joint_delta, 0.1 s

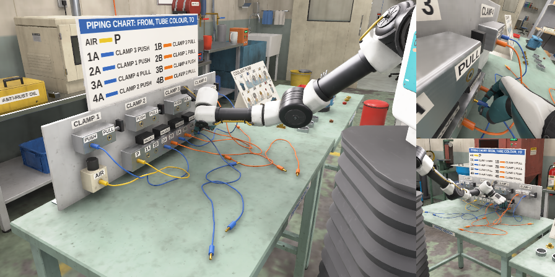R joints 34 27 47 -20 -72 117, 508 -619 58, 38 -19 -91, -46 -89 -1, 1, tips 17 36 124, 16 58 125, 7 45 63, -10 42 56, -22 41 51. Torso joints 389. Base. Camera 454 589 528, 1 -92 -38, -100 -1 1

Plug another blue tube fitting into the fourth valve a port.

R502500497499502500499t501510497i501490497m500500500r500500500l501500500 B500500500
